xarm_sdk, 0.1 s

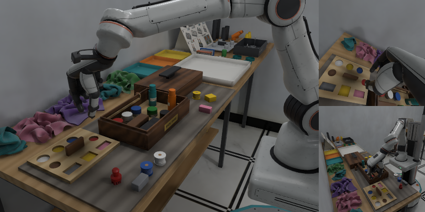R 682 302 144, 1 4 -100, 96 -28 0, 17, tips 21 40 176, 22 94 178, 9 61 104, -14 57 93, -30 55 84. Camera 150 904 536, 38 -81 -44, -90 -43 1
arm.set_servo_cartesian([682.4, 301.7, 143.8, -179.9, -2.1, 73.5])
arm.set_gripper_position(103)
arm.move_thumb(21.5, 39.9, 175.9)
arm.move_index(21.7, 94.0, 177.7)
arm.move_middle(9.1, 61.5, 104.4)
arm.move_ring(-14.1, 56.9, 93.0)
arm.move_little(-30.1, 55.1, 84.0)

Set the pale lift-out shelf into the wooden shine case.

arm.set_servo_cartesian([691.2, 337.0, 141.4, -180.0, -1.0, 81.5])
arm.set_gripper_position(76)
arm.move_thumb(21.5, 43.9, 174.9)
arm.move_index(21.7, 89.0, 176.7)
arm.move_middle(9.1, 61.5, 102.4)
arm.move_ring(-14.1, 57.9, 91.0)
arm.move_little(-30.2, 56.2, 82.0)
